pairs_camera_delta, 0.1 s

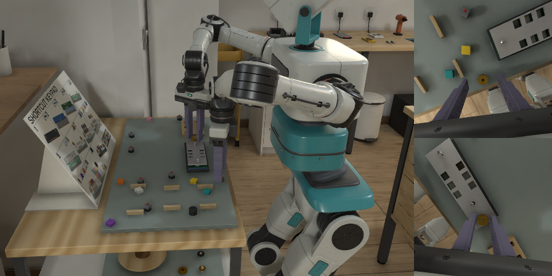R -42 -8 1427, -1 91 42, -82 -25 52, 31. L 39 99 1237, -1 91 42, 18 -41 89, 66. Base. Camera 653, 1 -91 -42

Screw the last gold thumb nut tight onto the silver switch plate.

R: rotation rx=+0.3 ry=-26.3 rz=-12.2 | L: position x=+0 y=+0 z=+0 rotation rx=+0.1 ry=+0.0 rz=+0.1
